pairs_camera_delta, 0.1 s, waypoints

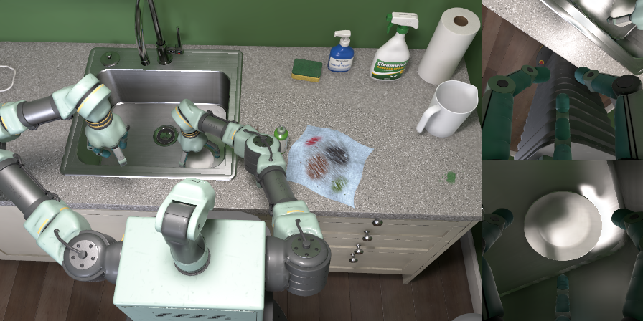R -151 -19 1580, 2 48 88, 47 77 -43, 122, tips 0 -69 147, 60 34 146, -59 35 147. L -315 -20 1194, 2 48 88, 46 -78 42, 34, tips 0 25 147, 22 -12 147, -22 -12 147. Camera 2169, -2 -48 -88

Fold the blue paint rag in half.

R: position x=+0 y=-5 z=-9 rotation rx=-0.2 ry=+0.1 rz=+0.0 grip=+1 thumb thumb_x=+0 thumb_y=-1 thumb_z=+0 index index_x=+0 index_y=+0 index_z=+0 middle middle_x=+0 middle_y=+0 middle_z=+0 | L: position x=+0 y=+0 z=+0 rotation rx=+0.0 ry=+0.2 rz=+0.3 grip=+1 thumb thumb_x=+0 thumb_y=+0 thumb_z=-1 index index_x=+0 index_y=+0 index_z=+0 middle middle_x=+0 middle_y=+0 middle_z=+0
